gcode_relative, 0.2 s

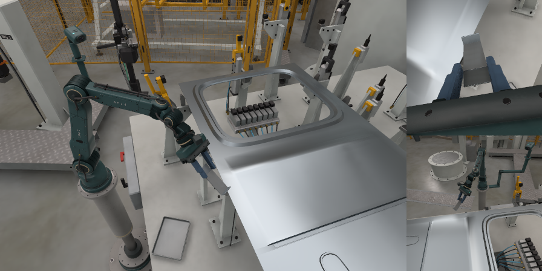R 445 -283 559, 38 -53 -76, -82 -57 0, 39. Camera 278 -788 1237, 21 69 -69, 95 -30 -1

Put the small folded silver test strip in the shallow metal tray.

G91 G1 X-32.3 Y22.9 Z-25.9 A0.9 B1.0 C-1.5 S29.8
